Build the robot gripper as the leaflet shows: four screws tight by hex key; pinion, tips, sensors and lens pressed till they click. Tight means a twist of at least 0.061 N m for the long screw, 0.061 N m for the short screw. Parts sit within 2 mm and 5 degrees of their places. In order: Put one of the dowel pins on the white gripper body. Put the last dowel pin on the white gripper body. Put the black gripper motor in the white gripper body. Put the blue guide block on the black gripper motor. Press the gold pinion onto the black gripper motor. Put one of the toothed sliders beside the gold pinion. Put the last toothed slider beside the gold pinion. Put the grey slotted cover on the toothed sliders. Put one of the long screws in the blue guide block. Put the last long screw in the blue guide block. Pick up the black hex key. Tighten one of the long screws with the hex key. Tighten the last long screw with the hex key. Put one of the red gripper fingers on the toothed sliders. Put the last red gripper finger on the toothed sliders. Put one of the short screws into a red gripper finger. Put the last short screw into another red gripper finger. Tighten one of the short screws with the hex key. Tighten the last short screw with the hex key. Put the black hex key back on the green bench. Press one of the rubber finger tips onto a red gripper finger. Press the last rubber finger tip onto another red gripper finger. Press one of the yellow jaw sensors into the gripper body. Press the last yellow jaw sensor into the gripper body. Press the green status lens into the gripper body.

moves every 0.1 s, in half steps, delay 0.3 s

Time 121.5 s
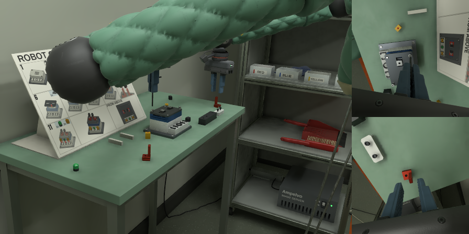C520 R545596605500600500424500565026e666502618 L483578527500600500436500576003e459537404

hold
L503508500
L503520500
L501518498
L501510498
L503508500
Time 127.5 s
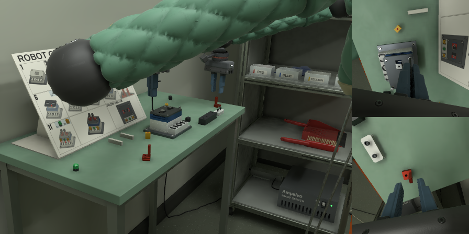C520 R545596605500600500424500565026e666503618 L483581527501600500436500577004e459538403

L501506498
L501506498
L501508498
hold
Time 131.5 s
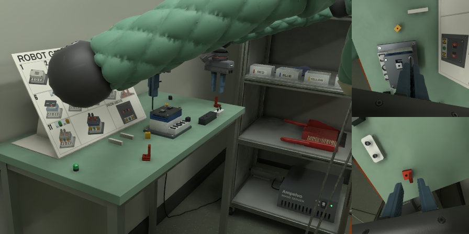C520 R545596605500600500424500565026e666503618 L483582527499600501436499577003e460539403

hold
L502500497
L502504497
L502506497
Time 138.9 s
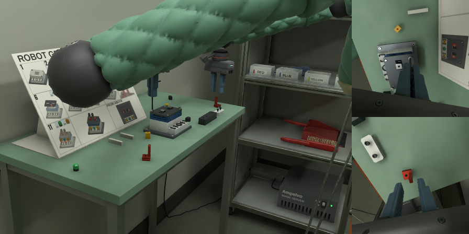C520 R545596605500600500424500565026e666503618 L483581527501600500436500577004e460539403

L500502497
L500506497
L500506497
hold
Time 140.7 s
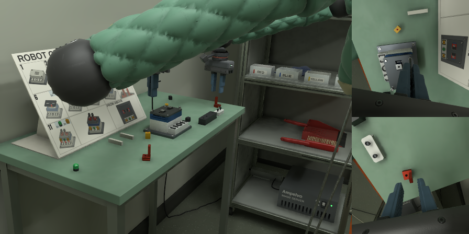C520 R545596605500600500424500565026e666503618 L483582527500600501436499576003e459538403

L506494499
L506500499
L506504499
L506506499
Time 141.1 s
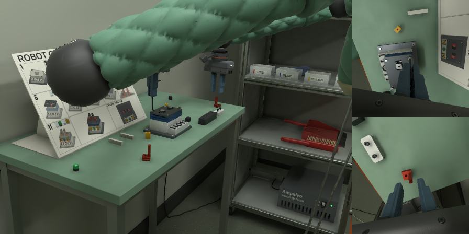C520 R545596605500600500424500565026e666503618 L483581527500600500436500576003e459538403

L506506499
hold
hold
L504498498
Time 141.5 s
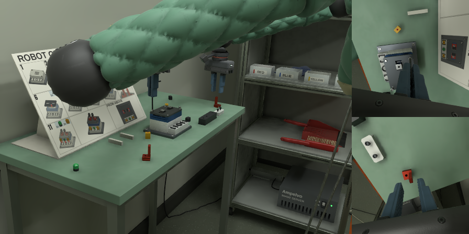C520 R545596605500600500424500565026e666502618 L483582527499600500436499576004e460538403

L504492498
L506492499
hold
L507498500
L507504500
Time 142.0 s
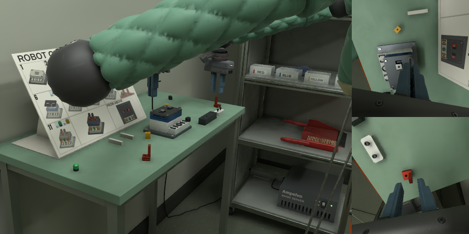C520 R545596605500600500424500565026e666503618 L483581527500600500436500576004e459538403

L507506500
L506506499
hold
hold
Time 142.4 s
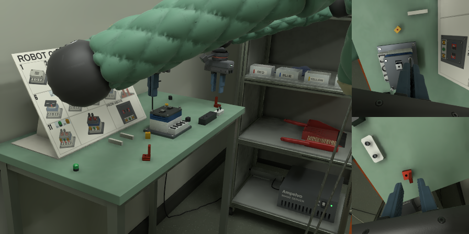C520 R545596605500600500424500565026e666502618 L483582527499600500436499576004e460538403

L506498499
L506492499
L507492500
hold
L510498500
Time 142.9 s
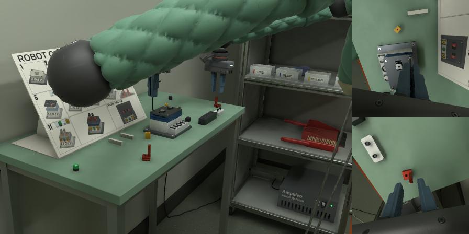C520 R545596605500600500424500565026e666503618 L483582527499600500436499576004e460538403

L508502499
L508506499
L507506500
hold
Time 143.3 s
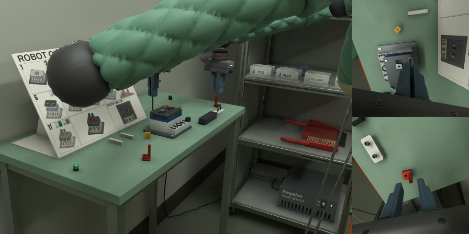C520 R545596605500600500424500565026e666502618 L483581527498600500435499576004e460538403

L506506499
hold
hold
L507498498
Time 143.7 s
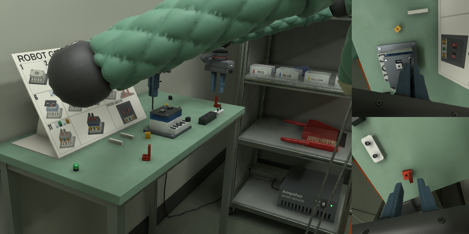C520 R545596605500600500424500565026e666503618 L483582527499600500436499576004e460539404

L506492499
L506484499
L507476498
hold
L503492500
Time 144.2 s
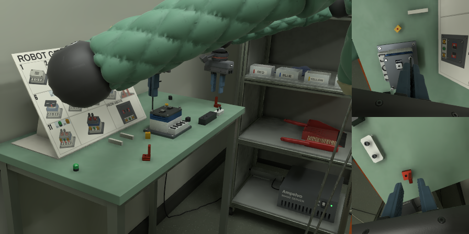C520 R545596605500600500424500565026e666503618 L483581527499600500436500577004e460538404

hold
hold
hold
hold
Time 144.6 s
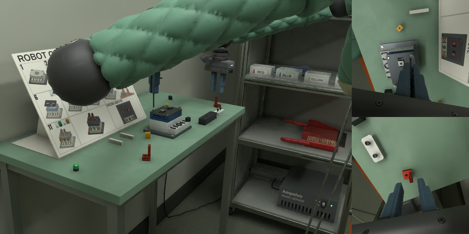C520 R545596605500600500424500565026e666503618 L484579527500600500436500577003e459538404

L503486500
L500480500
L500488500
L502504501
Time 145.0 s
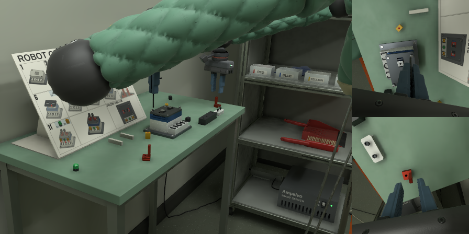C520 R545596605500600500424500565026e666503618 L484578527500600500436500577003e459538404

L502506501
hold
hold
hold
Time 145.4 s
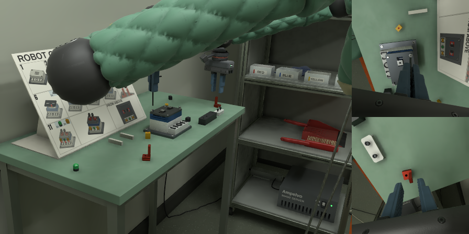C520 R545596605500600500424500565026e666503618 L483578527500600500436500577003e459538404

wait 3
L503506500e500500510
L501514498
L501512498
L503510500
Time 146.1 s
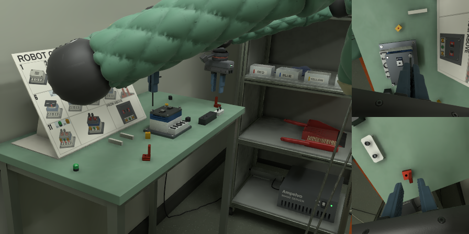C520 R545596605500600500424500565026e666502618 L483579527500600500436500577003e459537404

L503506500
L503504500
hold
L503500500
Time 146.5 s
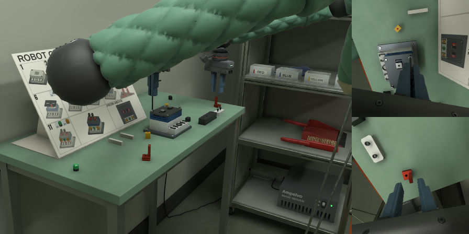C520 R545596605500600500424500565026e666502618 L483581527500600500436500577003e459538404

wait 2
L503498500500546500500
L503498500500594500500
L504498498500612500500
L504498498500612500500e489476512
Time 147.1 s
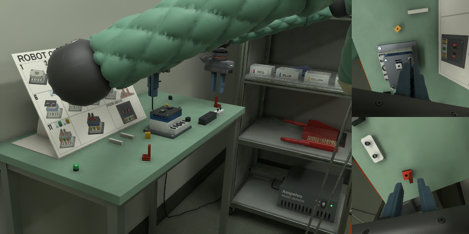C520 R545596605500600500424500565026e666502618 L483582527500600500455500589003e459537404

L504498498500610500500
L504498498500612500500
L504498498500612500500
L503498500499614502500e491478516
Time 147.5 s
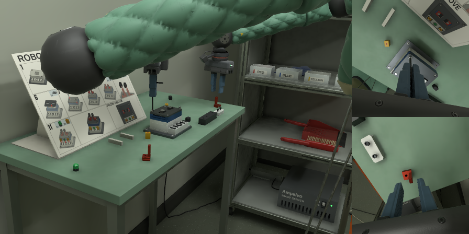C520 R545596605500600500424500565026e666503618 L483582527500600500528500596003e456531403

L501498498497612500500
L501498498498614499500
L501498498500612500500
L501498498499614502500
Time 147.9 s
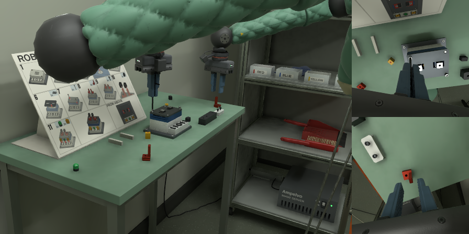C520 R545596605500600500424500565026e666502618 L483582527500600500591500542003e454526404

L501498498499612502500e492482517
L501498498499610502500
L501498498499608502500
L501498498499608502500
